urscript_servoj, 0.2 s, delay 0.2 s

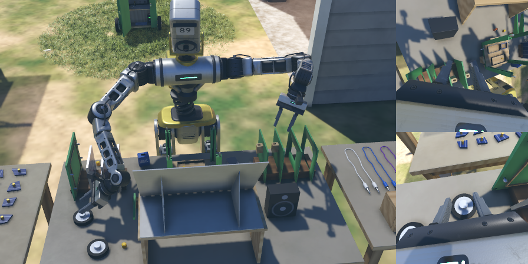R joints 83 36 -117 60 -125 87 122, 539 -472 78, -1 -78 -62, -100 -4 6, 50. L joints 122 75 -103 98 -66 85 -1, 442 343 328, 24 -35 -91, -45 -87 21, 45. Torso joints 481. Base. Camera 1755 -151 1334, -79 9 -61, 12 99 0
servoj([1.4551, 0.6332, -2.0460, 1.0419, -2.1766, 1.5209, 2.1283]) # right
rq_move(138) # right
servoj([2.1337, 1.3154, -1.7997, 1.7105, -1.1605, 1.4903, -0.0087]) # left
rq_move(150) # left
set_torso([0.481])
set_base([0.000, 0.000, 0.0000])

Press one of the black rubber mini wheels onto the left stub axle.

servoj([1.4089, 0.5809, -2.0538, 0.9479, -2.2006, 1.5205, 2.2019]) # right
set_base([0.000, 0.000, -0.0001])
